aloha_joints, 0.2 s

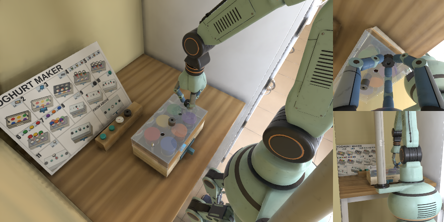R joints 6 -2 135 2 38 162, 294 -31 967, 0 0 -100, -98 -20 0, 23, tips 0 -20 145, 16 10 145, -18 10 145. Torso joints 255. Base. Camera 85 437 1527, 34 -53 -78, -81 -59 4
[0.103, -0.036, 2.354, 0.027, 0.669, 2.822, 0.16, 0.000, -0.020, 0.145, 0.016, 0.010, 0.145, -0.018, 0.010, 0.145, 0.255, 0.000, 0.000, 0.000]

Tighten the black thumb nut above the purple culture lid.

[0.103, -0.035, 2.353, 0.027, 0.669, 2.648, 0.18, 0.000, -0.022, 0.145, 0.018, 0.011, 0.145, -0.020, 0.011, 0.145, 0.255, 0.000, 0.000, 0.000]
